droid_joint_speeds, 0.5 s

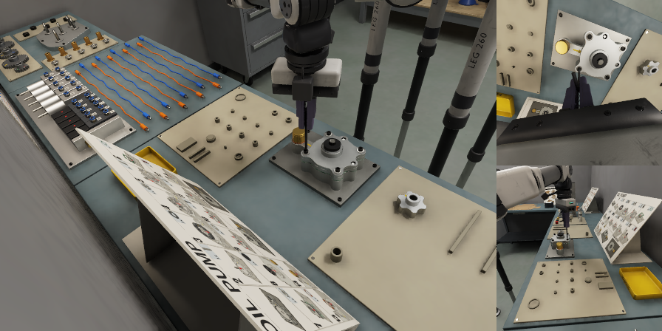R joints 42 91 -77 123 -82 100 -140, 616 130 134, 0 0 -100, -67 74 0, 4. Torso joints 578. Base. Camera 923 521 527, -28 -65 -71, -85 51 -13

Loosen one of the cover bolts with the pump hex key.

[0.03, 0.18, -0.07, -0.01, 0.11, -0.16, 0.56, 1.00, -0.011, 0.000, 0.000, 0.000]
